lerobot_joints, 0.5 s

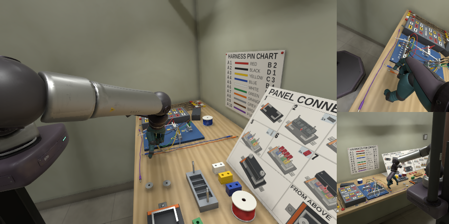R joints 47 76 71 97 -49 61 -49, 463 57 41, -23 -19 -95, 4 98 -21, 44, tips 15 6 120, 15 87 121, 6 43 74, -10 40 66, -21 39 60. Torso joints 663. Base. Camera 482 -495 405, 13 93 -35, 98 -18 -12
{"j1.pos": 47.2, "j2.pos": 76.5, "j3.pos": 70.9, "j4.pos": 97.3, "j5.pos": -49.4, "j6.pos": 60.7, "j7.pos": -49.0, "grip.pos": 46, "thumb_x.pos": 15.2, "thumb_y.pos": 5.9, "thumb_z.pos": 120.3, "index_x.pos": 15.0, "index_y.pos": 87.2, "index_z.pos": 121.2, "middle_x.pos": 6.1, "middle_y.pos": 43.5, "middle_z.pos": 74.0, "ring_x.pos": -9.7, "ring_y.pos": 40.3, "ring_z.pos": 66.4, "little_x.pos": -21.0, "little_y.pos": 39.3, "little_z.pos": 59.9, "t1.pos": 663.3, "forward.pos": 0.0, "left.pos": 0.0, "turn_left.pos": 0.0}

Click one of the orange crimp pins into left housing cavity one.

{"j1.pos": 45.9, "j2.pos": 80.3, "j3.pos": 69.6, "j4.pos": 94.9, "j5.pos": -52.0, "j6.pos": 62.2, "j7.pos": -53.6, "grip.pos": 45, "thumb_x.pos": 15.2, "thumb_y.pos": 6.9, "thumb_z.pos": 118.3, "index_x.pos": 15.0, "index_y.pos": 86.2, "index_z.pos": 119.2, "middle_x.pos": 6.1, "middle_y.pos": 43.6, "middle_z.pos": 74.1, "ring_x.pos": -9.7, "ring_y.pos": 40.3, "ring_z.pos": 66.3, "little_x.pos": -20.8, "little_y.pos": 39.3, "little_z.pos": 60.0, "t1.pos": 664.5, "forward.pos": 0.0, "left.pos": 0.0, "turn_left.pos": 0.0}
